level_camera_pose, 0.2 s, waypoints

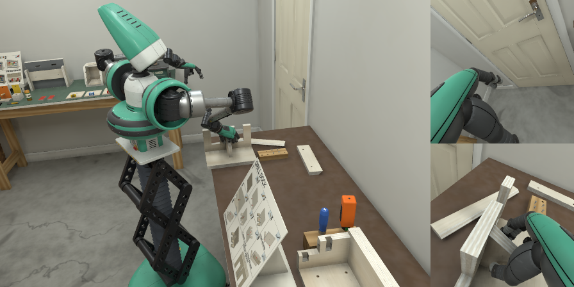R 2 889 1653, -1 94 35, 99 -3 11, 35, tips 14 22 124, 23 72 126, 7 72 125, -10 40 67, -22 39 60. L -176 634 1937, 13 99 11, -75 17 -63, 96, tips 15 13 123, 23 -106 124, 7 -106 126, -10 -40 66, -22 -39 60. Base. Camera 971, -4 48 88, 100 8 0
R501722663499594535599497511035t500500500i500500500m500500500r500500500l500500500 L456659734513599511425517437096t500500500i500500500m500500500r500500500l500500500 B500500500

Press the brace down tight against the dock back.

R500723664498593536599498511035r500500501l500501500 L456658734m500501500
